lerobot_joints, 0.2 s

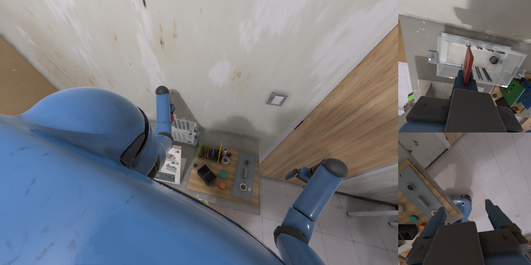R joints 4 20 92 0 -112 -4, 547 -251 216, 0 0 -100, 0 -100 0, 94. L joints 46 32 71 0 -104 -20, 457 605 212, 0 0 -100, 43 -90 0, 9. Torso joints 840. Base. Head 38 55. Camera 87 45 936, 45 35 -82, 62 -79 0
{"right_j1.pos": 4.3, "right_j2.pos": 20.1, "right_j3.pos": 91.5, "right_j4.pos": 0.0, "right_j5.pos": -111.7, "right_j6.pos": -4.3, "right_grip.pos": 100, "left_j1.pos": 45.9, "left_j2.pos": 32.1, "left_j3.pos": 71.4, "left_j4.pos": 0.0, "left_j5.pos": -103.5, "left_j6.pos": -20.4, "left_grip.pos": 9, "t1.pos": 840.5, "forward.pos": 0.0, "left.pos": 0.0, "turn_left.pos": 0.0, "pan.pos": 38.0, "tilt.pos": 55.0}

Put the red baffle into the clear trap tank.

{"right_j1.pos": 4.4, "right_j2.pos": 20.1, "right_j3.pos": 91.6, "right_j4.pos": 0.0, "right_j5.pos": -111.7, "right_j6.pos": -4.4, "right_grip.pos": 100, "left_j1.pos": 45.9, "left_j2.pos": 31.9, "left_j3.pos": 70.9, "left_j4.pos": 0.0, "left_j5.pos": -102.7, "left_j6.pos": -20.4, "left_grip.pos": 0, "t1.pos": 840.5, "forward.pos": 0.0, "left.pos": 0.0, "turn_left.pos": 0.0, "pan.pos": 38.0, "tilt.pos": 55.0}
